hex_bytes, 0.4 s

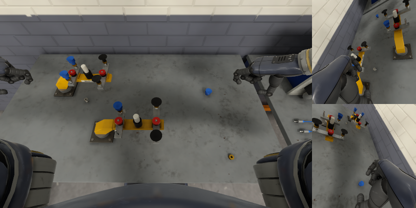R 299 357 262, 0 100 0, -82 0 58, 33, tips 16 14 109, 15 80 110, 6 43 74, -10 40 66, -22 39 60. L -456 358 265, -1 100 0, -82 -1 -57, 33, tips 15 -14 109, 15 -80 110, 6 -43 74, -10 -40 66, -22 -39 59. Base. Head 0 60. Camera 594, 0 87 50, 100 0 0

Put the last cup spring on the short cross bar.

800800800800800800A6E8008008008008008008008008008008008008008008008008017FC800800800A6D80080080080080080080080080080080080080080080080CD14806800800
